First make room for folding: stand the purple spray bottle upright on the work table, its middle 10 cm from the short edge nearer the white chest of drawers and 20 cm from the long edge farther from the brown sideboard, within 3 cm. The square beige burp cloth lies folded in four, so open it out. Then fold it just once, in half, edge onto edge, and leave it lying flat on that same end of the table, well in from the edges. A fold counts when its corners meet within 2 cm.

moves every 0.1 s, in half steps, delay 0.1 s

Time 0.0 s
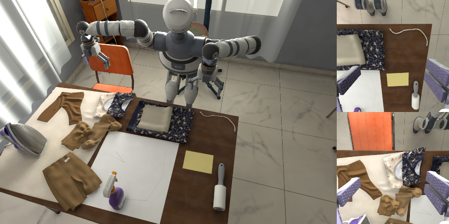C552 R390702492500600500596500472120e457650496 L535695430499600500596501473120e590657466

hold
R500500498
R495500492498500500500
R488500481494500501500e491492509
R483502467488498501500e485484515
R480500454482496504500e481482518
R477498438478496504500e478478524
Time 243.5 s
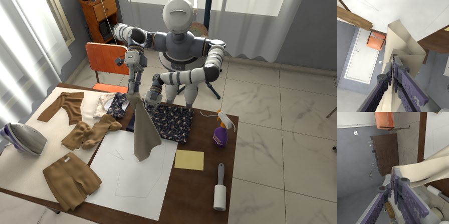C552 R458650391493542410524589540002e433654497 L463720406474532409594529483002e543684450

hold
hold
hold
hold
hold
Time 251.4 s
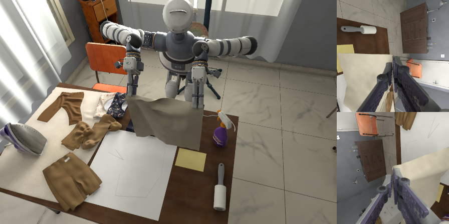C552 R450674409491557419523581554002e415656508 L521672388491557418476419446002e585657464

R489536483 L496536480500500500500
R494534476 L498534476
R498530472 L498530472
R497528468 L497528470
R497526466e508520475 L497526468e491520485
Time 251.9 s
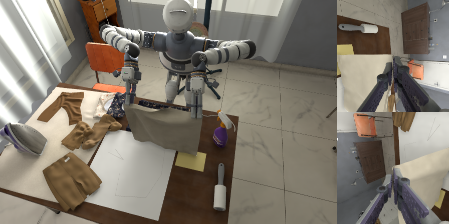C552 R447683403491558419524580555002e414660505 L520682382492557419477419446002e583660461

R497524466498500500500 L497524466
R497524466 L497524464
R497522466 L499522466
R499524466 L499524468
R499524466 L499526466
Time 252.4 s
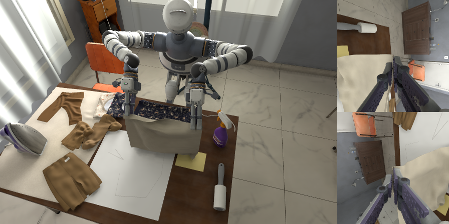C552 R446690394491557419523581554002e417665498 L520688373492558419477420445002e580664457

R499526466 L499524466
R499524468498500500500 L499524468498500500500
R499524468 L499524468
R499526468496500500500 L499526468
R499528466 L501528466498500500500
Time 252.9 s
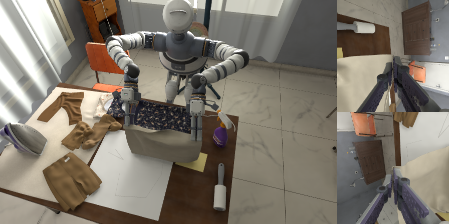C552 R446696385491557418523581554002e422669492 L519695364492557418477419446002e576669454

R501528468e516528477 L501528468496502500500e491526487
R501526470498500500500 L499526470496502500500
R501528470496500500500 L501528470496500500500
R499530470 L502530472496500500500
R502530472496500500500 L504532472496500500500
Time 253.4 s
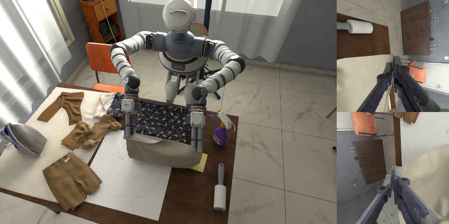C552 R446704376491555417523582552002e427676487 L520703355492556417477418447002e572674451

R504530474 L504530474496500500500
R502530476496500500500 L502528476
R502524478 L502526480496500500500
R501514488 L501516488
R502504496
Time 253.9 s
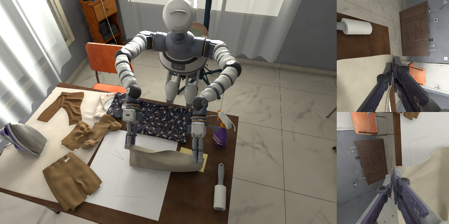C552 R447712369491553416523583550002e432682482 L520711348491553416477417450002e568680448

hold
L500500500
hold
hold
hold
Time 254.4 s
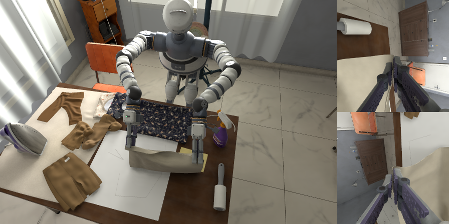C552 R447713369491553416523583550002e433683482 L521712347491553415477416450002e568680448

hold
hold
hold
hold
hold
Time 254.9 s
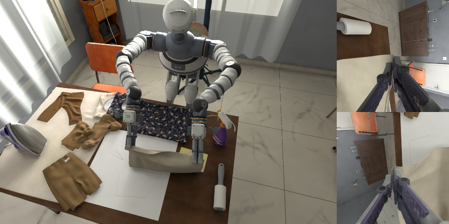C552 R447713369491553416523583550002e433683482 L520712348491553415477416450002e568680448

hold
hold
hold
hold
hold
hold
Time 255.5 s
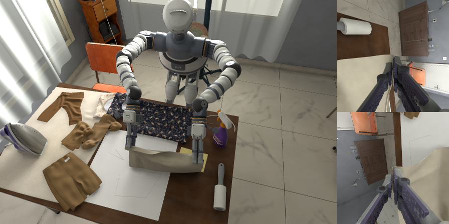C552 R447713369491553416523583550002e433683482 L521712348491553415477416450002e568680448

hold
R501484514 L503484512502500500500
R502468528502500500500 L504466526
R503456536 L507456534504500500500e525478510
R505458536504500500500e477474518 L507460534
R505458534 L507460532504500500500
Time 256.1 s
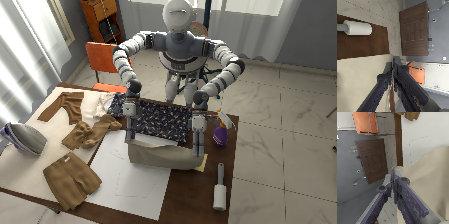C552 R447706374491553416523583550002e429677485 L521705353491554416477417449002e572677450

R505458536504500500500 L507458534506502499500
R505458538504500500500 L507456536
R507458536 L507458534502500500500
R507458536504500500500 L509458533
R507456536 L509458535502500500500
